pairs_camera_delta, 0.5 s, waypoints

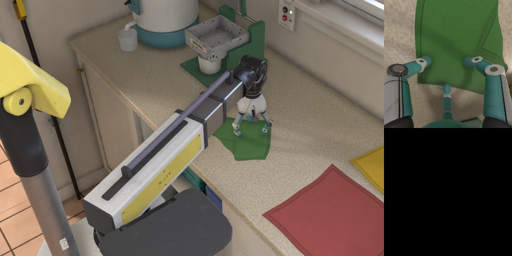R 196 0 1759, 6 73 68, -89 -27 37, 74, tips 0 -45 147, 37 22 147, -42 22 147. Camera 2114, -6 -74 -67

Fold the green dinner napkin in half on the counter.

position x=-8 y=+8 z=-8 rotation rx=-0.5 ry=-0.1 rz=-0.1 grip=-1 thumb thumb_x=+0 thumb_y=+0 thumb_z=-1 index index_x=+3 index_y=+0 index_z=+0 middle middle_x=+5 middle_y=+1 middle_z=+0
